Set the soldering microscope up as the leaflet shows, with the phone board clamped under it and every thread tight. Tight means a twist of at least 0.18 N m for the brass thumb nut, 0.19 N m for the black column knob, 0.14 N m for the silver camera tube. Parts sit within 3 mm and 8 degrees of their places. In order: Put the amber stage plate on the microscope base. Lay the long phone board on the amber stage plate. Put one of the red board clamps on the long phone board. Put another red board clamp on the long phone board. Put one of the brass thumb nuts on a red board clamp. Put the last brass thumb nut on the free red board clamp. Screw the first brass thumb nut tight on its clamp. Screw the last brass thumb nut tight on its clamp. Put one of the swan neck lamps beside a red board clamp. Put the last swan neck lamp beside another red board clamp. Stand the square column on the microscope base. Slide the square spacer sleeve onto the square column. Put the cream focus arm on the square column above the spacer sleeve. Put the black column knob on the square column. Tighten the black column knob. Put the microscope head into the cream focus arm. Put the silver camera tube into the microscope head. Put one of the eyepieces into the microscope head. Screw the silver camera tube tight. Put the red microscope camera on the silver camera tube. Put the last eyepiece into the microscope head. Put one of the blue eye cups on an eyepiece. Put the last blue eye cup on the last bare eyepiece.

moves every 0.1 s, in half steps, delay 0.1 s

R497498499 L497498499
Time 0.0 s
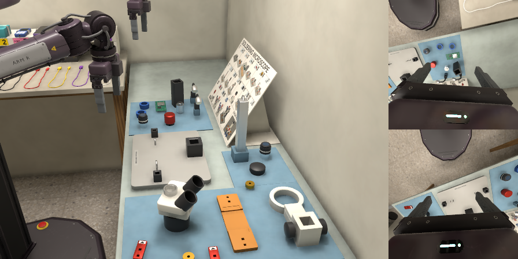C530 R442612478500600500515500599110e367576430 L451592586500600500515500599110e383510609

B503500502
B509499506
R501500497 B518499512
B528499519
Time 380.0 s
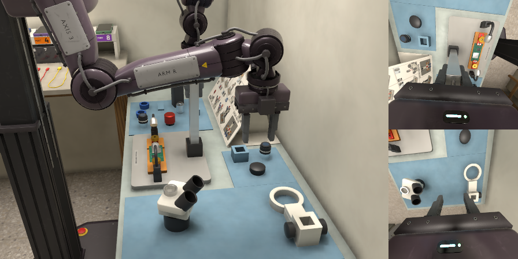C530 R539611423500600500599500512050e450574421 L502614491500600500401500486028e489511555

L497508499
L497508499
L496506501
L497506499
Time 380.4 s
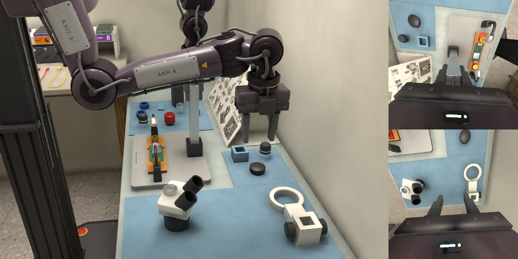C530 R539611424500600500599500512050e450574421 L502617491500600501401500486028e489513554

L497506499
L497506499
L498508501
L498508501
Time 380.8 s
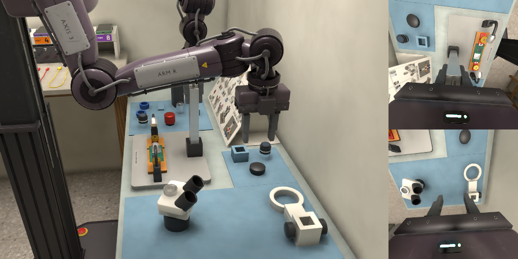C530 R539611423500600500599500512050e450574421 L502619491500600501401500487028e488514554

L497508499497500499500
L497508499
L497506499
L497506499
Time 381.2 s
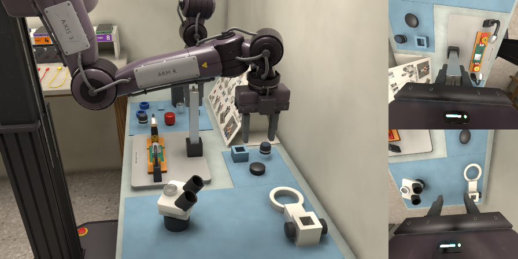C530 R539611424500600500599500512050e450574421 L502622491500600500401500487028e488515553

L497506499
L497504499
L497502499
L497502499
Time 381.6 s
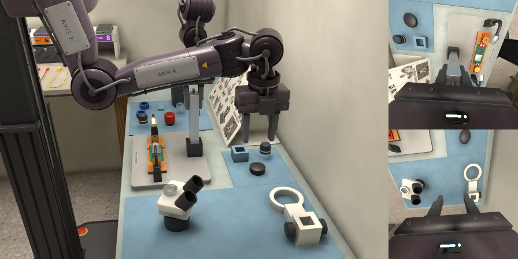C530 R539611424500600500599500512050e450574421 L502623491500600500401500487028e488516553

L497502499
L497504499
L497504499
L498506501
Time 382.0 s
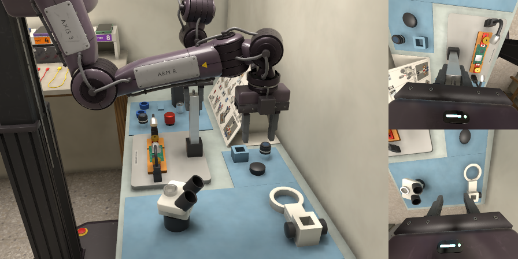C530 R539611424500600500599499512050e450574421 L502624491500600500401500487028e488517553

L498496501
hold
hold
hold
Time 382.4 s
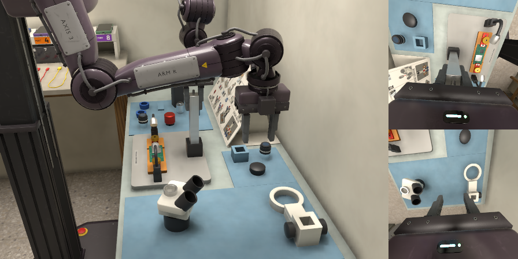C530 R539612424500600500599500512050e450574421 L502624491500600500401500487028e488517553

hold
hold
L497500499500500500516
hold
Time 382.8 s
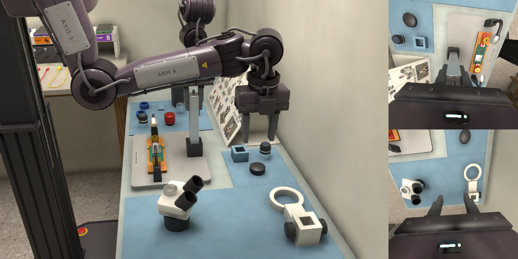C530 R539611424500600500599500512050e450574421 L502624491500600500401500487028e488517553

hold
hold
hold
hold
hold
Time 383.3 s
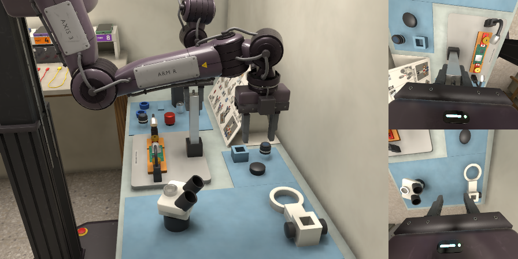C530 R539611423500600500599500512050e450574421 L502624491500600500401500487034e488517553

hold
hold
hold
L498488501
L498476501
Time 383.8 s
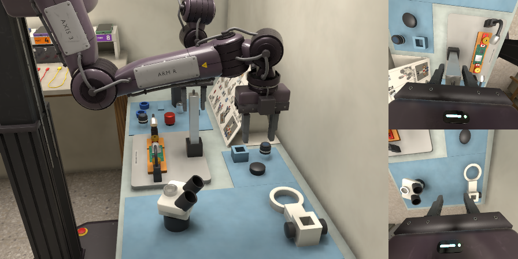C530 R539611423500600500599500512050e450574421 L502624491500600500401500487044e488516553

L498464501
L498454501
L498444501
L498438504500500500516
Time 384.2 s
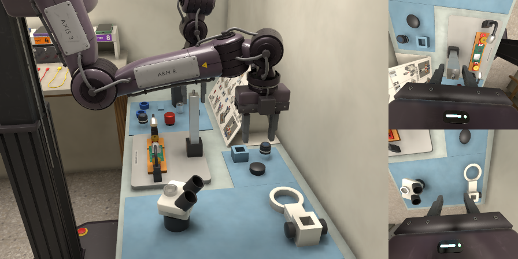C530 R539611423500600500599500512050e450574421 L502615491500600500401500487044e488511555

L496442512
L493450526497500499500
L488470551492498498500
L485490578486496497500
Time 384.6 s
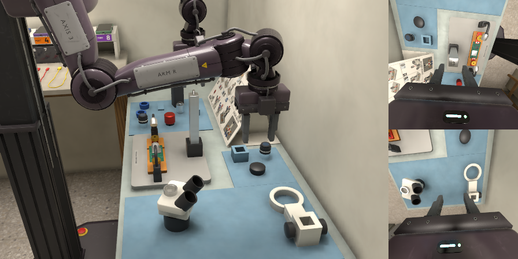C530 R539612423500600501599500512050e450574421 L501603495501600498401500486052e486505565

L481502590482494498500
L480504593482494498500
L480504593483494497500
L482504592483494497500
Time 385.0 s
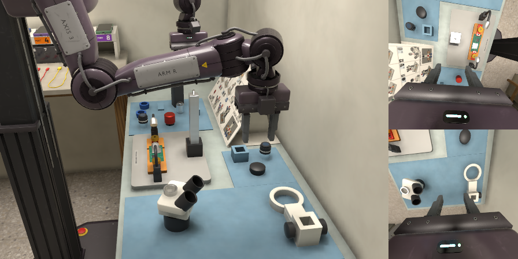C530 R539611424500600500599500512050e450574421 L497604517503599484402500481060e468505591

L480506593484494498500
L479508591484494498500
L477512592485494496500e395496551
Re506498501 L477516592487492494500
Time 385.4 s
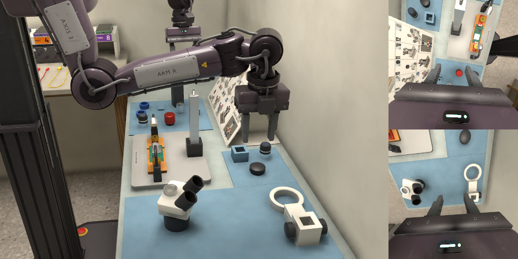C530 R539611424500600500599499512050e450575421 L493606538507596472403500477060e443505606

L478520589488492496500
L477524588488492496500
L475524589488490496500
L476520590488490496500
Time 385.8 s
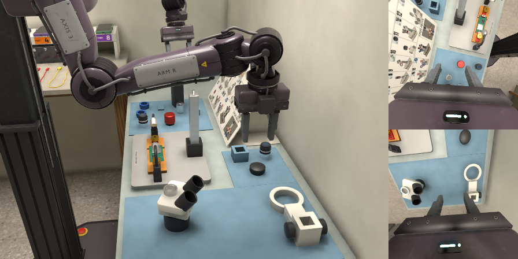C530 R539611424500600500599500512050e450574421 L489610556511593464404501471060e423505611

L475522589488492496500
L476522586487492494500
L477522588487490494500
L478522589489490495500
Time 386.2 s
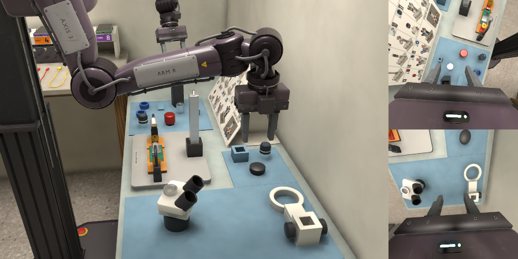C530 R539611424500600500599500512050e450574421 L483616579518587455407501464060e413505611

L480520588489492495500
L480520585488492496500
L483522572488492496500
L487526552491494497500
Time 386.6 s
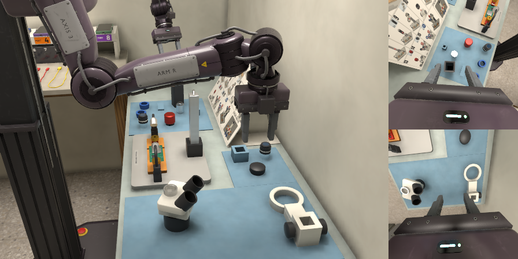C530 R539611424500600500599500512050e450574421 L479621596523583449409500459060e414506611

L497530521
L506532494
L508534480
L509534477
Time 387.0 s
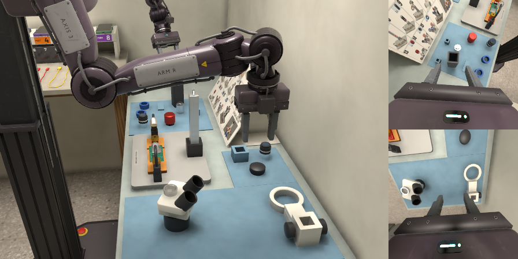C530 R539611424500600500599500512050e450574421 L480628600525581446410499457060e421509610

L509534477
L507534478
L507534478
L508534480
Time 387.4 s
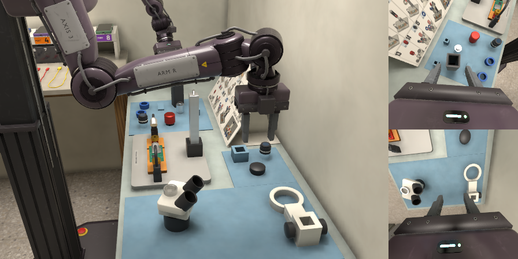C530 R539611424500600500599500512050e450574421 L482636595525581446410499457060e427514609

L507528481
L506522484
L504516488
L502510492
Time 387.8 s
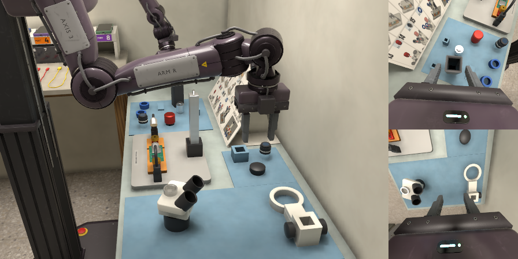C530 R539611424500600500599500512050e450574421 L484643592525581447410499457060e430518608

L499504496
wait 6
L498498497
hold
L498496497
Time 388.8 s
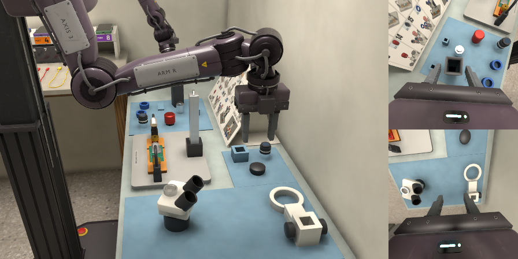C530 R539611424500600500599500512050e450574421 L484644591525581447410500457060e431518608

hold
L499498498
L499500498500500500490
L501502497
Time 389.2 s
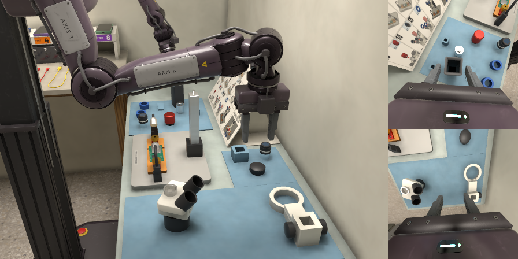C530 R539611424500600500599500512050e450574421 L484644591525581447410499457060e431518608

L501504494
L502508492
L503512491
L502512489
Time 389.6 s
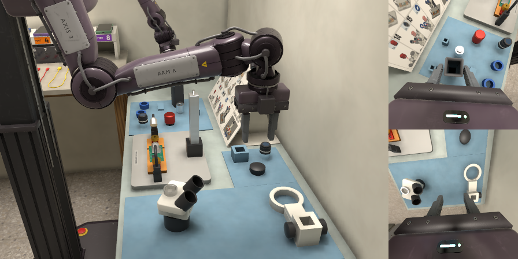C530 R539611424500600500599500512050e450574421 L485646590525581446410499457050e432520607

L502510492502500499500
L503508493
L501506494
hold
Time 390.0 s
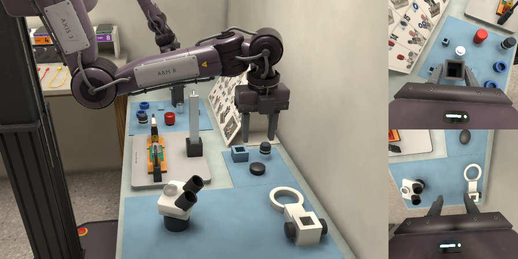C530 R539611424500600500599500512050e450574421 L485648588525581447410500457050e434522606

hold
hold
L498498497500500500475
hold
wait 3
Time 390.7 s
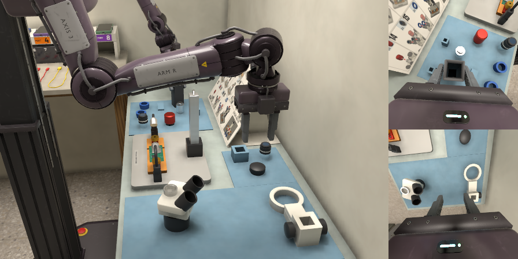C530 R539611424500600500599500512050e450574421 L485648588525581447410500457042e434522606

hold
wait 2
L497490499
L497482499
L499474498
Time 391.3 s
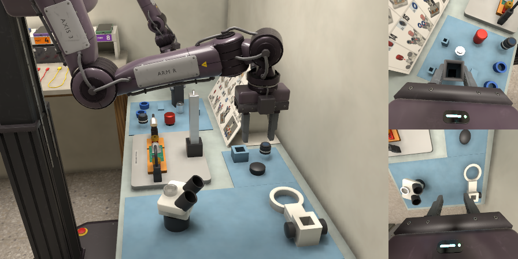C530 R539611424500600500599500512050e450574421 L485647588525581447410500457042e433521607

L498466497
L499456496
L501446490500502500500
L502430477500504500500
